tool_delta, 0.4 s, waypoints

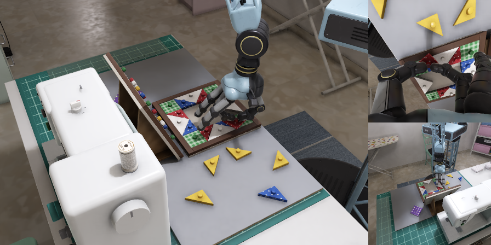R 141 784 833, -8 100 -1, -99 -8 -12, 5, tips 0 -17 158, 30 109 169, 0 11 160, -30 107 170. Camera 863, -1 69 72, 100 2 0

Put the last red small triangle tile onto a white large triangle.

R431496501501496537495t500502499i500499501m500496498r500500500
